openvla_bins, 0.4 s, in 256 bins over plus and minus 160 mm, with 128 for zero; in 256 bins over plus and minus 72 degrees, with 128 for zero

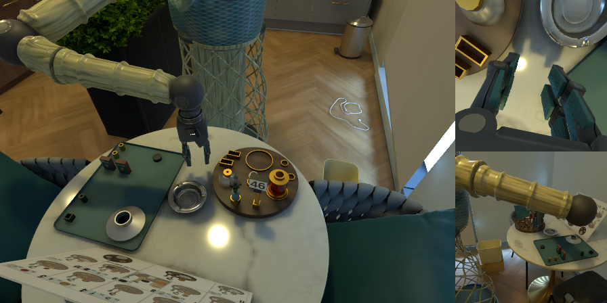R -94 13 820, 3 69 72, -99 12 -7, 42. Camera 1431, -3 -69 -72

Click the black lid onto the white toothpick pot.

63 122 159 128 143 145 97
